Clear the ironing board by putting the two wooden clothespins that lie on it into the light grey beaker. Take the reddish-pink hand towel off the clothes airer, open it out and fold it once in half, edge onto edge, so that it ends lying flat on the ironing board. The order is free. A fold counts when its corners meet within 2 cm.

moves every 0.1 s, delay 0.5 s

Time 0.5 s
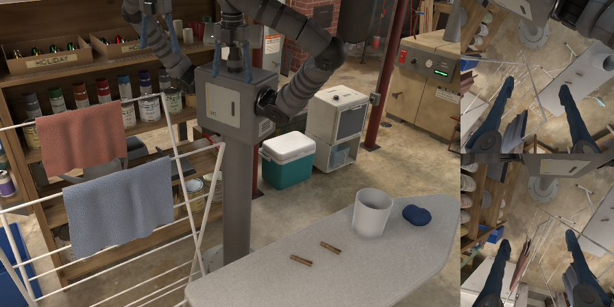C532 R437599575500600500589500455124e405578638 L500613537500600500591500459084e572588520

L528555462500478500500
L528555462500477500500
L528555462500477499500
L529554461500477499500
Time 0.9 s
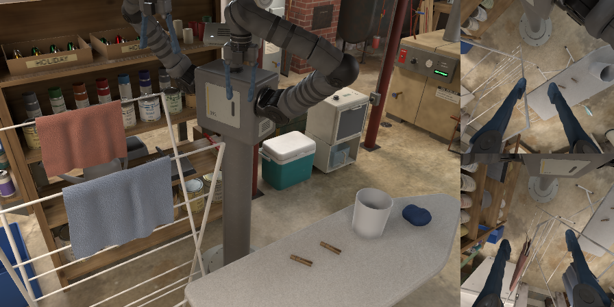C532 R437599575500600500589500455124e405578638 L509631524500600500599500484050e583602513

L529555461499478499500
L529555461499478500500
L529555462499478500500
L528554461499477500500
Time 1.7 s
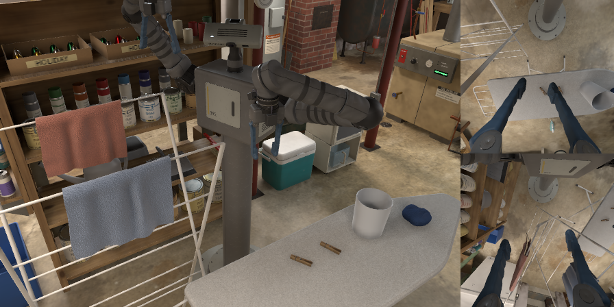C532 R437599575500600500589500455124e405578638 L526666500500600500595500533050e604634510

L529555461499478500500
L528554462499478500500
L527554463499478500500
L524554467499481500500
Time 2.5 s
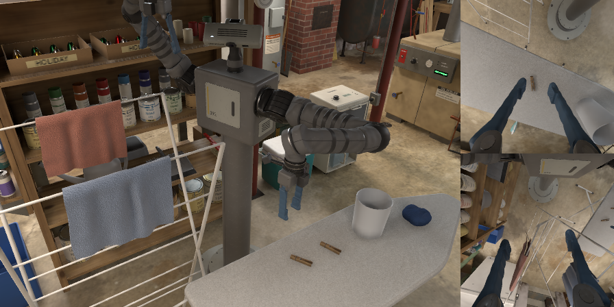C532 R437599575500600500589500455124e405578638 L545703474500600501565500576050e615655517

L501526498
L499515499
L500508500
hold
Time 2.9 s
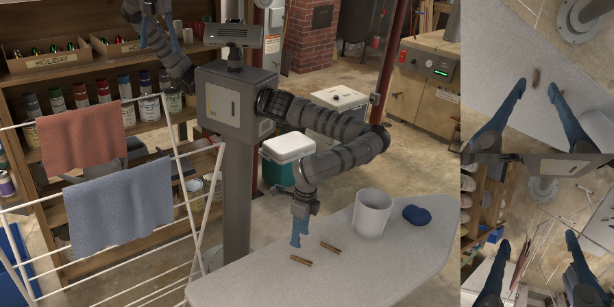C532 R437599575500600500589500455124e405578638 L552720465500600501551499586050e616657518

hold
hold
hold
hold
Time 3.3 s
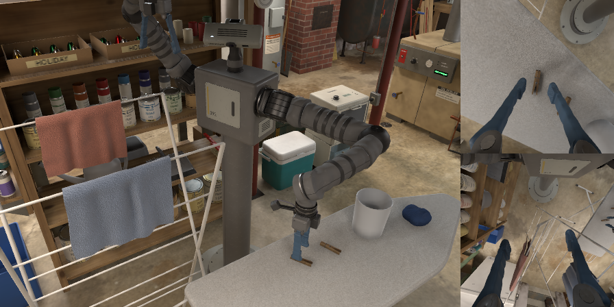C532 R437599575500600500589500455124e405578638 L552729464501600500549499587050e616657518

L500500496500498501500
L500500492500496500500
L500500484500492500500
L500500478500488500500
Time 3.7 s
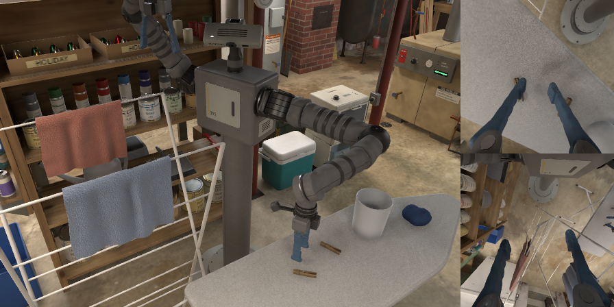C532 R437599575500600500589500455124e405578638 L552729464500600500549500587050e616657518

L500500474500485500500
L500500473500485500500
L500500478500488500500
L500500484499491500500
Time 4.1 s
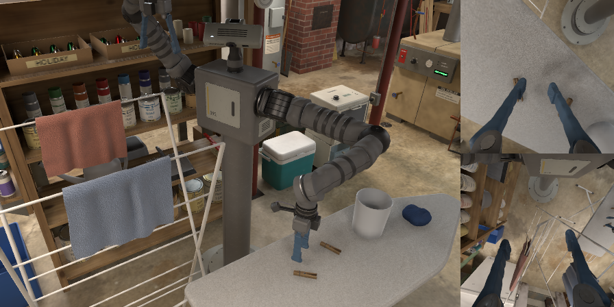C532 R437599575500600500589500455124e405578638 L552729463500600500547500588050e615656517

L501500491
hold
hold
hold
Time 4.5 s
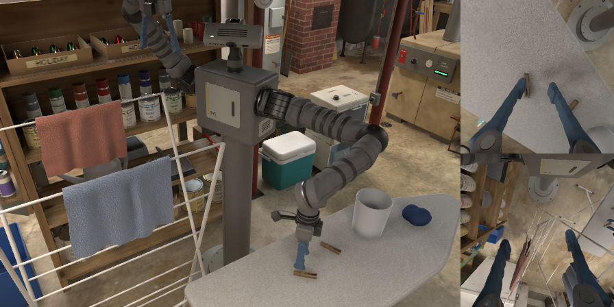C532 R437599575500600500589500455124e405578638 L552729454500600501532499595050e610653512

hold
L500502499
L500506499500499500500
L501512497
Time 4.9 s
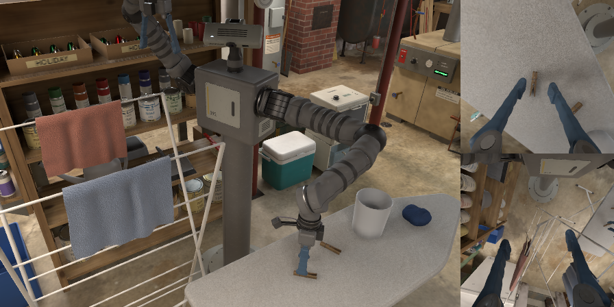C532 R437599575500600500589500455124e405578638 L552729451500600500527500596050e609652511

L501516497500498500500
L501519495500498500500
L501520496500498500500
L500517496500498500500e496504497
L501512497
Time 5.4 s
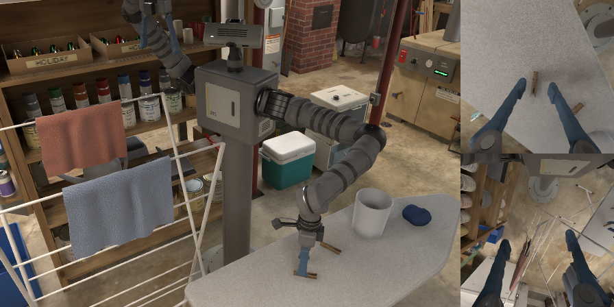C532 R437599575500600500589500455124e405578638 L552732450500600500526500597050e609652511

L500507499
L501506499
hold
hold
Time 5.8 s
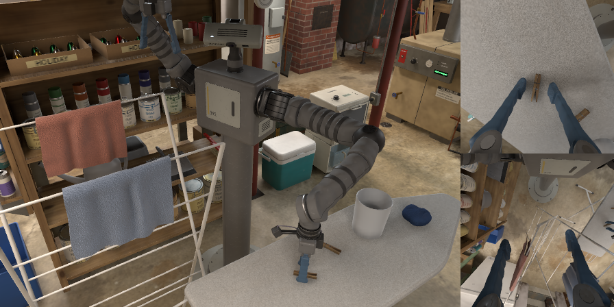C532 R437599575500600500589500455124e405578638 L552737449500600500524500597050e607653509

L501504499500499500490
L501503499500499500490
L501503499500499500490
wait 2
L501502500500500500460
hold
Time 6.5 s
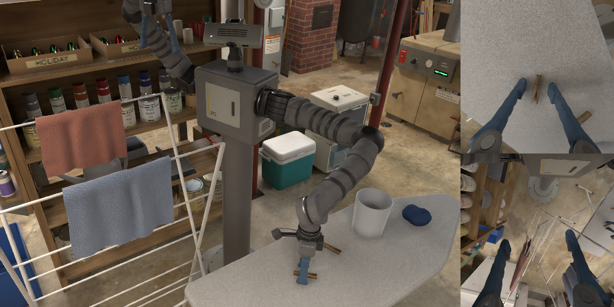C532 R437599575500600500589500455124e405578638 L552738449500600500523500597049e607653509

hold
hold
hold
hold
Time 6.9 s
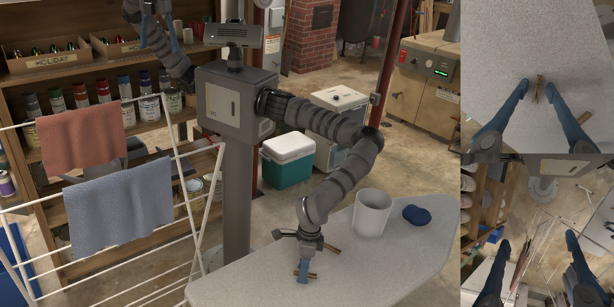C532 R437599575500600500589500455124e405578638 L552738449500600500523500597040e607653509

hold
L500494500
L500486500
L500472501
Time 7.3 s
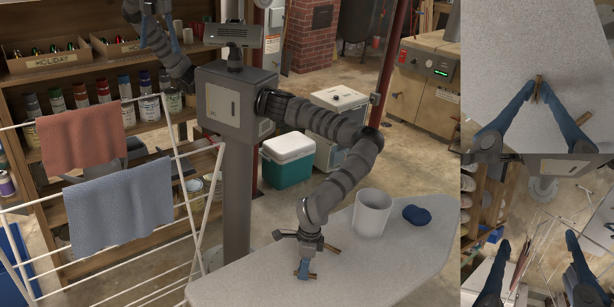C532 R437599575500600500589500455124e405578638 L553738449500600500523500597012e607653509

L502460503
L509452508500501500500
L517450513500502500500
L529456523501503500500
L538462530501504499500
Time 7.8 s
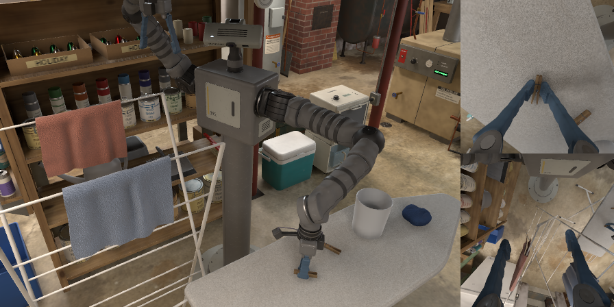C532 R437599575500600500589500455124e405578638 L553734449500600500523500597012e608653510

L547469537501504499500
L551472540501505499500e530525543
L553475542501505499500e529520546
L554476543501506499500e527508548
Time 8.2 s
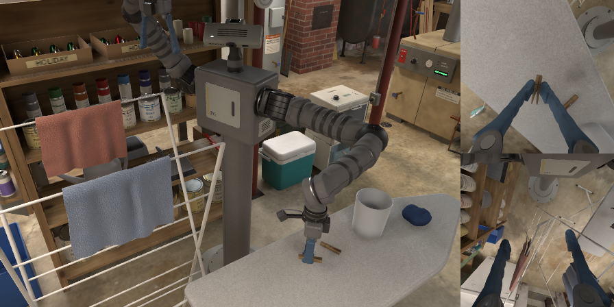C532 R437599575500600500589500455124e405578638 L557718453499600499525501597012e614655516

L554476543502506499500e527493551
L555475543502506499500e526481555
L554476543501506499500e523477558
L554479545501506499500e520475562
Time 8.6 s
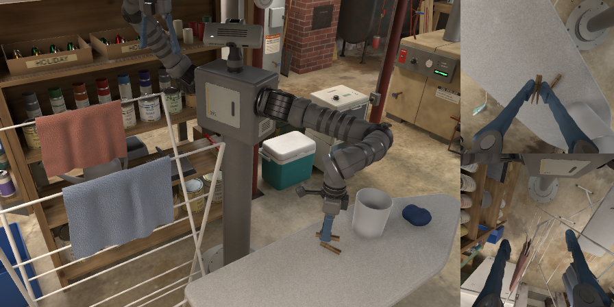C532 R437599575500600500589500455124e405578638 L574708465499600498530502595012e625663530

L553484546501507499500e516476564
L551490545501508499500e512481563
L544501540501508499500e507490557
L536512534501507500500e504500548
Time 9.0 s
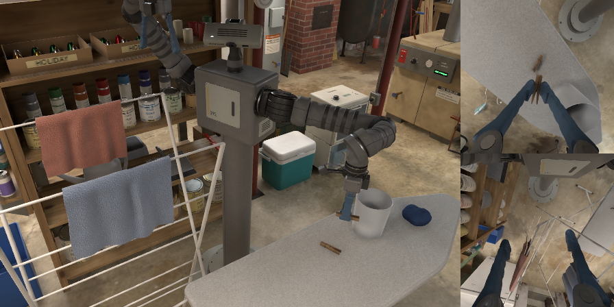C532 R437599575500600500589500455124e405578638 L594699481499600499537501593012e634659548

L525527524500505500500e502510535
L515539515500503500500e500518525
L507549508e499524515
L503554503e498527509
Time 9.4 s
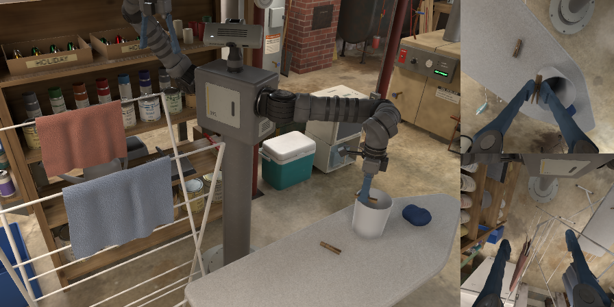C532 R437599575500600500589500455124e405578638 L609696494500600500544501590012e638653569

L501552501e498526506
L500546500e498523504
L499535500e498518503
L499524500500500500516e498513502
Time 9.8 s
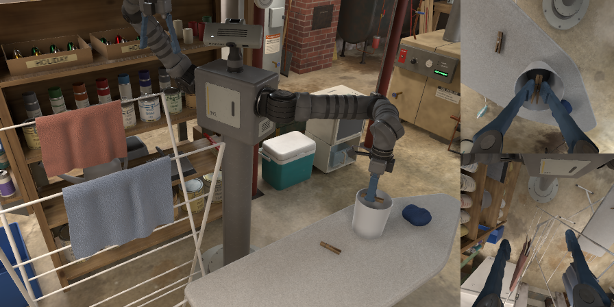C532 R437599575500600500589500455124e405578638 L616708500500600500548500587012e639658579

L500513500
L500506500
hold
hold
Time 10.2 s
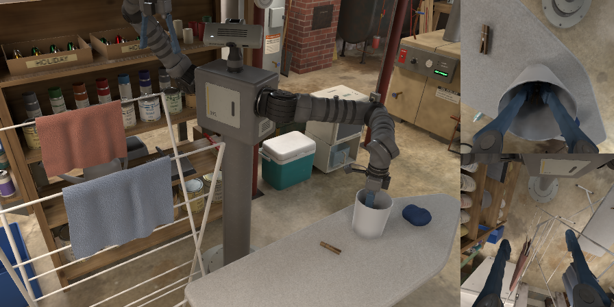C532 R437599575500600500589500455124e405578638 L616725501500600500548500588012e638666581

hold
hold
hold
L500494500
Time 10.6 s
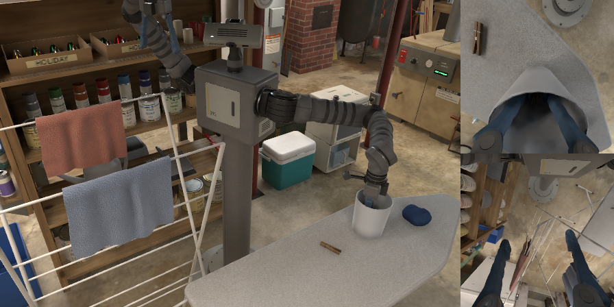C532 R437599575500600500589500455124e405578638 L616727501500600500548500588027e638668581

L500486500
L500473500
L500461500500500500522e502481498
L500448500e502476496
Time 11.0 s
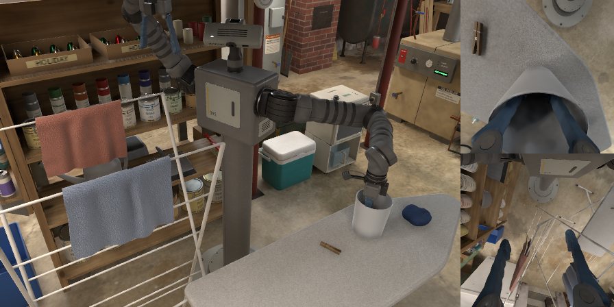C532 R437599575500600500589500455124e405578638 L616727501500600500548500588028e638668581

L498441499e502473493
L493443495e501472487
L485451490e500475479
L475465482e499483469
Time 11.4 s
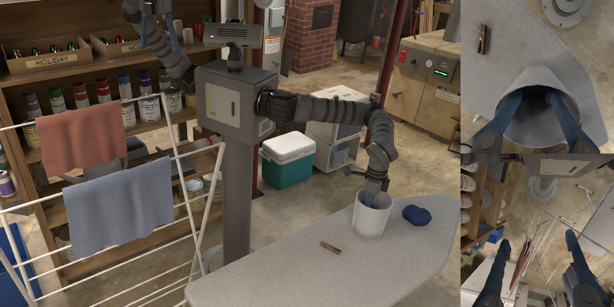C532 R437599575500600500589500455124e405578638 L616718501500600500548500588028e639664581

L465479475500501500500e497491459
L456495470500502500500e495499452
L452508468500503500500e493505449
L451521469500505500500e491510451
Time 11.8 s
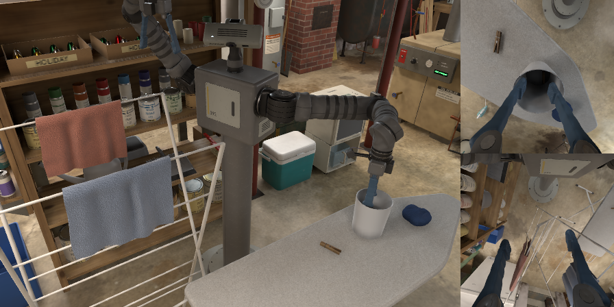C532 R437599575500600500589500455124e405578638 L614701499500600500548500588050e639655577

L453530470500507500500e489512455
L456538474500509500500e489512461
L461543477500510501500e489511467
L469546482499509501500e491510475
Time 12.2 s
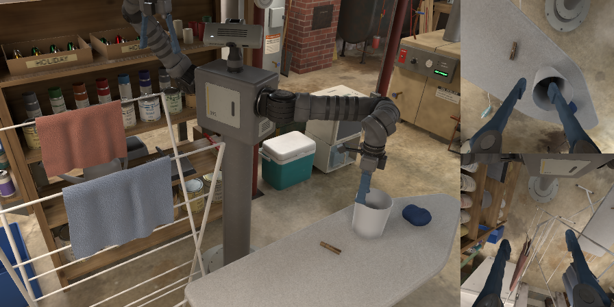C532 R437599575500600500589500455124e405578638 L599698489500600500550500586050e638653563

L477547486499507501500e493510483
L485544492499505501500e496508491
L492539496e498507496
L497529499e500505500
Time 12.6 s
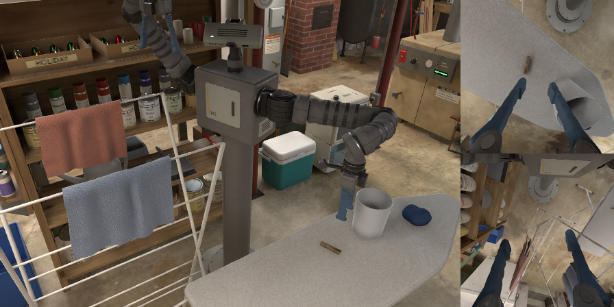C532 R437599575500600500589500455124e405578638 L586708481501600501558499582050e634657548

L499520500e500504502
L500511500
hold
hold
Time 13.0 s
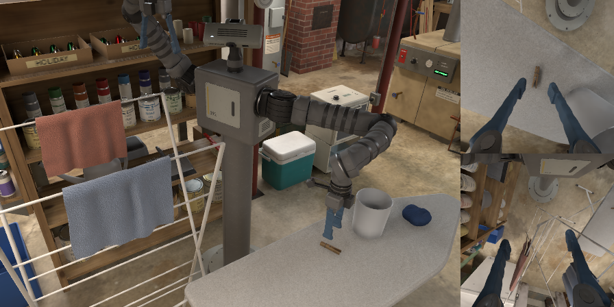C532 R437599575500600500589500455124e405578638 L579725478500600501563499577050e631659543

hold
L500503500
L500506500
L500512501
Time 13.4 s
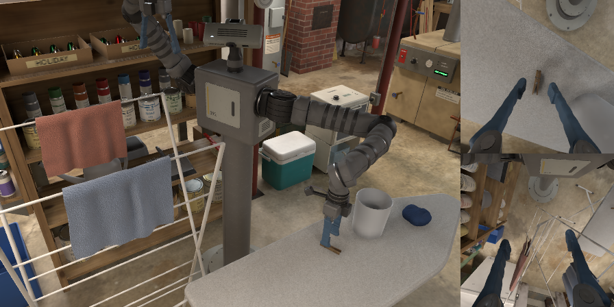C532 R437599575500600500589500455124e405578638 L579729478500600500563500577050e632660543

L499516501
L499519502
L499519502
L499516501
L499512501
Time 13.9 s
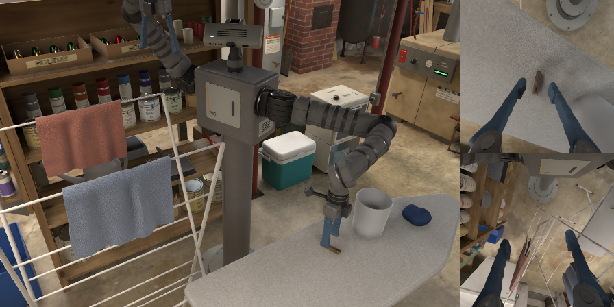C532 R437599575500600500589500455124e405578638 L579730478500600500563500577050e632661543

hold
hold
hold
L500502500500500500460
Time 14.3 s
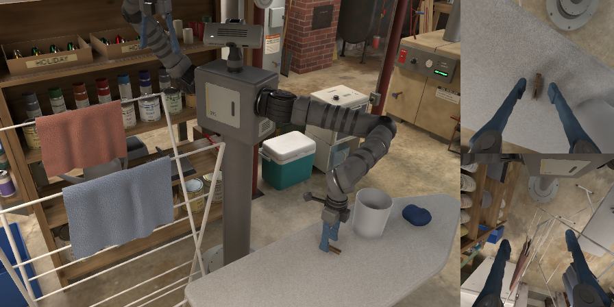C532 R437599575500600500589500455124e405578638 L579736478500600500563500577050e631661543

L500502500500500500490
L500502500500500500490
L500502500500500500490
hold
L500501501500500500469
hold
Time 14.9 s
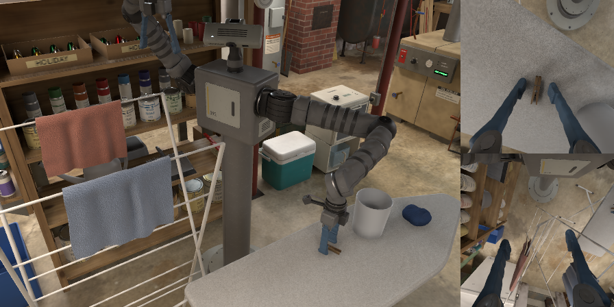C532 R437599575500600500589500455124e405578638 L579738478500600500563500577050e631661542

hold
L500500500
hold
hold
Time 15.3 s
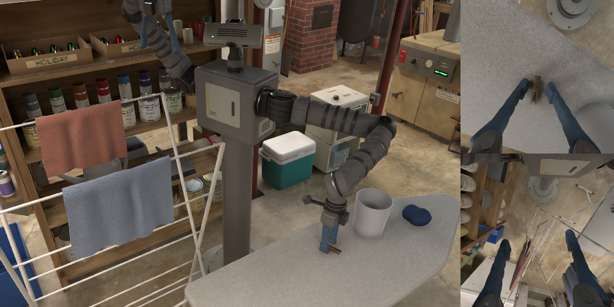C532 R437599575500600500589500455124e405578638 L579738478500600500563500577025e631661542

hold
L500494500e501503502
L500486500e501502503
L500473500e501500503
L502462501e502496504
L506451503500499500500e503494506
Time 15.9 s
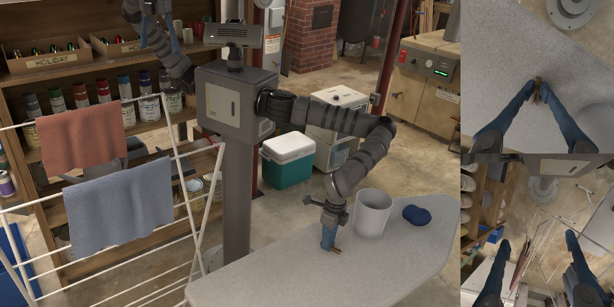C532 R437599575500600500589500455124e405578638 L579738478500600500563500577012e631661542

L512445506e505492510
L520444511501498500500e507490516
L528447516501497499500e508489522
L535450520501496499500e509487528
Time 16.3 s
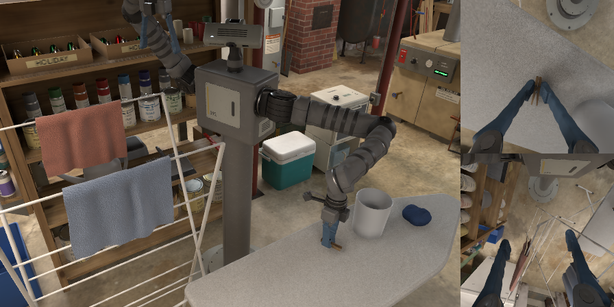C532 R437599575500600500589500455124e405578638 L579731478500600500564500577012e632661543

L540454523501496499500e510486533
L544460526501496500500e510485538
L547468528501496500500e509485542
L549480530501496500500e507488546
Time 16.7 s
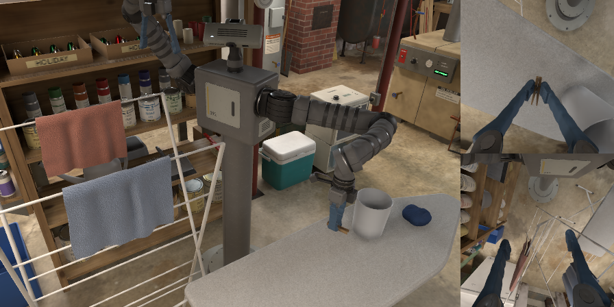C532 R437599575500600500589500455124e405578638 L584713481499600499562501579012e634658549

L548491530501496499500e505492547
L542505527500496499500e503499542
L534517522e502506535
L522531514e501514525
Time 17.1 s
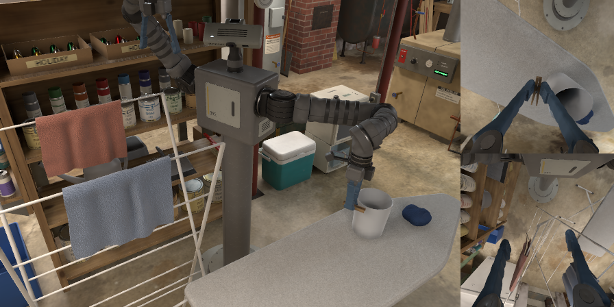C532 R437599575500600500589500455124e405578638 L599698489499600499558501581012e637654561

L512541508e500520516
L505549503e499524509
L501552501e499526506
L500549501e498525505
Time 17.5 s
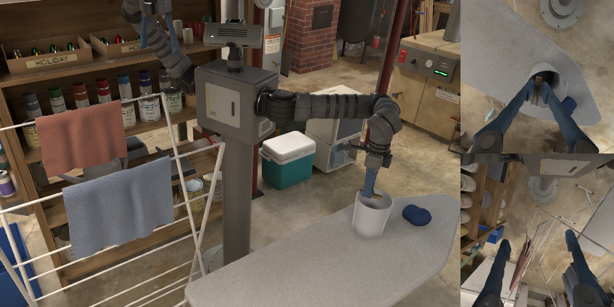C532 R437599575500600500589500455124e405578638 L613698498500600500555501584012e639653576

L500543501e498522504
L500532500
L500522500500499500516
L500512500
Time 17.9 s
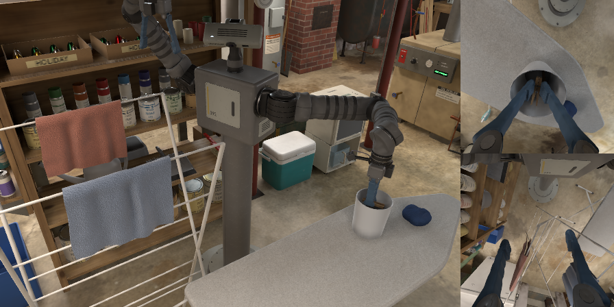C532 R437599575500600500589500455124e405578638 L616713500500600500554500584012e639660580

hold
hold
hold
hold
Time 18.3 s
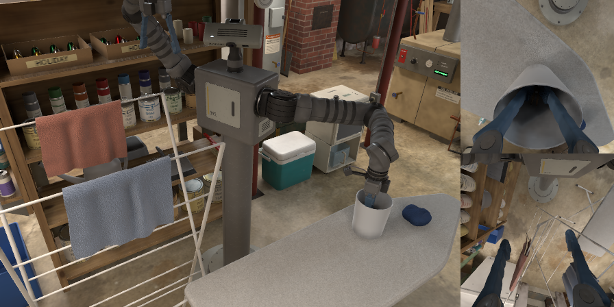C532 R437599575500600500589500455124e405578638 L616726500500600500554500584012e638666581

hold
hold
R496500499499500500460 L500495500
R492499498499500500460 L499489500
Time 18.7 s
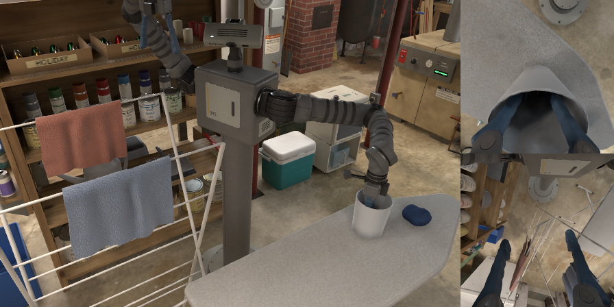C532 R437599575500600500589500455124e405578638 L616727501500600500554500584028e638667581

R484498496498500500460 L499480500
R477497494497500500460 L499471500500500500507e501489498
R468496492495501500460 L499460501e502484497
R462495491494501500460 L497451501500499501500e502480496
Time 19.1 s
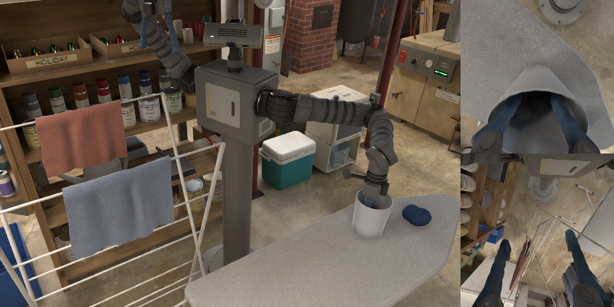C532 R436599575500600499589500455123e405578638 L616726501500600500554500584028e638667581

R458495490493501501460 L491443501501499502500e502474493
R457495489493501501460 L484438501501498504500e501472489
R461495490493501501465 L475437502502496506500e500473484
R467496491 L466437502503495508500e499476480
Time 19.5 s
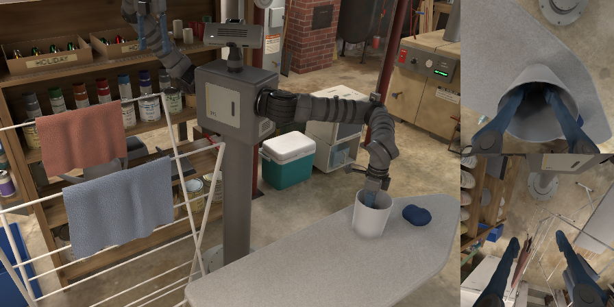C532 R430598573500600497589498455084e403579640 L616718501500600500553500585028e639663581

R475496494496500501500 L455440502504494510500e498475476
R483498495497500501500 L447442502505493512500e497478472
L439444502505491514500e496481469
L433445503506491516500e495488464
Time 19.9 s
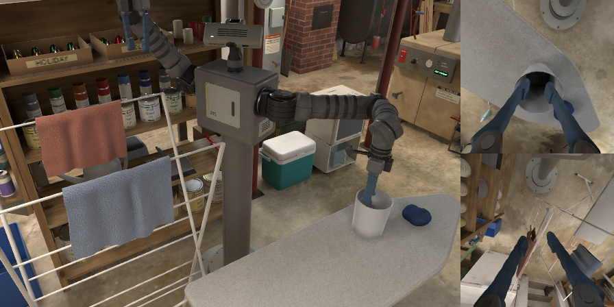C532 R414596569500599488589494454031e399581642 L611695501495600501551502586035e639654578

R499500500 L430447503506490516500e493491461
L429448503507490516500e490501451
L427449504508490515500e486510440
L427450504508490514500e479515430
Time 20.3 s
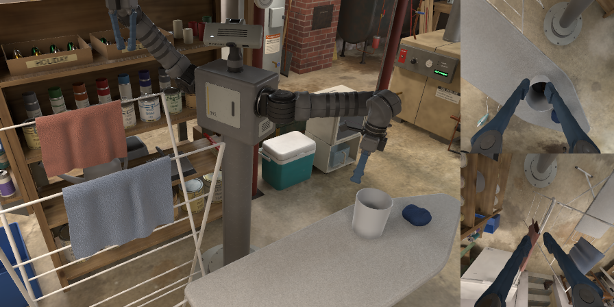C532 R409595568499599485589494454028e398582643 L593676502482598504543504590035e638647569

L426453505510490512500e471514424
L425455506511490510500
L423457507512490509500
L422459508513490508500
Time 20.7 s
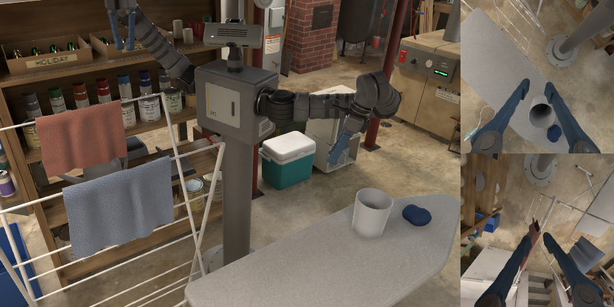C532 R409595568499599485589494454028e398582643 L569658503465593508532503595035e635645554

L422463509513490508500
L422469510512490507500
L422478511511491507500
L422486513510491506500
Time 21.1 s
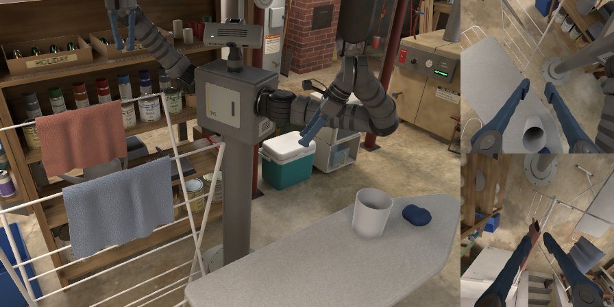C532 R409595568499599485589494454028e398582643 L548645505456589513522496598035e624649528

L423497516509492506500
L424505518508493506500
L424514520506494506500e454511475
L424520521506494505500
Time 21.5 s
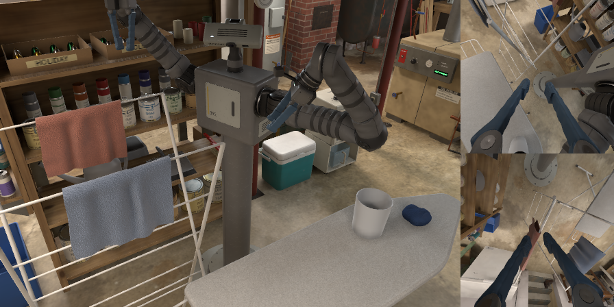C532 R409595568499599485589494454028e398582643 L519634509447583520510483598035e605647507

L425524521505494505500
L425525522505494505500
L425525522505495505500
L425525522505495505500
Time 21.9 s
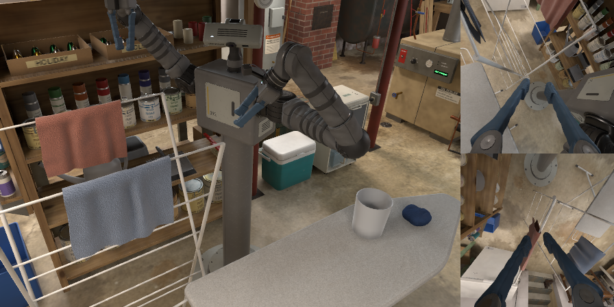C532 R409595568499599485589494454028e398582643 L497635514442579522504476597035e587649496

L424526522505495505500
L425525522505494505500
L425525522505494505500
L426525522504494505500
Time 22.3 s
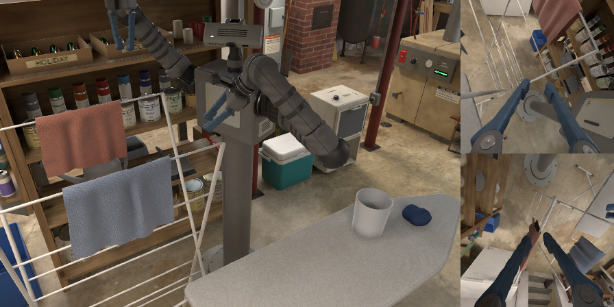C532 R409595568499599485589494454028e398582643 L472643522438575522499471596035e569653490

L430524520504495505500e442521504
L436522519504495504500
L445519516503496504500
L455516513502496503500
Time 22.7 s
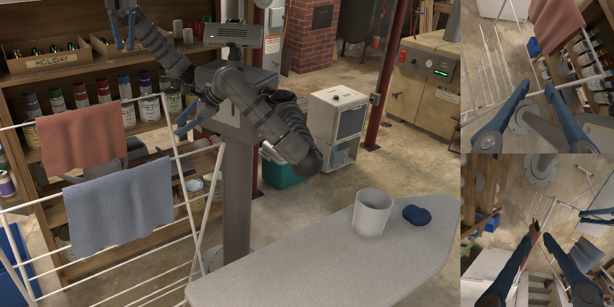C532 R409595568499599485589494454028e398582643 L444652530433570523495464593035e549659487

L466512510502497503500
L476508506
L486505504
L494502501500499501500
